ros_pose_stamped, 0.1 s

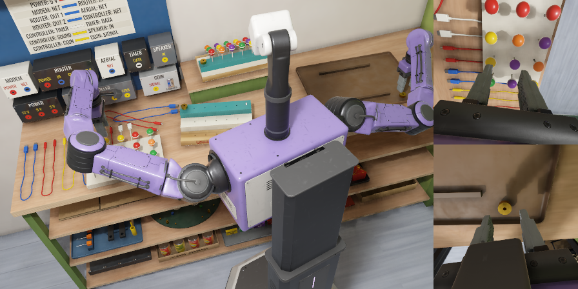R 250 -736 60, -1 0 -100, -15 -99 0, 44. L 562 393 170, 0 0 -100, -94 35 0, 42. Base. Camera -591 426 1159, 64 -25 -73, -46 -89 -9
right_pose: {position: {x: 0.2498, y: -0.7359, z: 0.0601}, orientation: {x: -0.997, y: 0.075, z: 0.003, w: 0.002}}
right_gripper: {position: 0.0444}
left_pose: {position: {x: 0.5616, y: 0.3927, z: 0.1703}, orientation: {x: 0.572, y: -0.820, z: 0.001, w: 0.000}}
left_gripper: {position: 0.0420}
base: {forward: 0.0000, left: 0.0000, turn_left: 0.000}

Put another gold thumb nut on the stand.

right_pose: {position: {x: 0.2539, y: -0.7356, z: 0.0309}, orientation: {x: -0.997, y: 0.075, z: 0.002, w: -0.003}}
left_pose: {position: {x: 0.5652, y: 0.3618, z: 0.1692}, orientation: {x: 0.727, y: -0.686, z: 0.001, w: 0.000}}
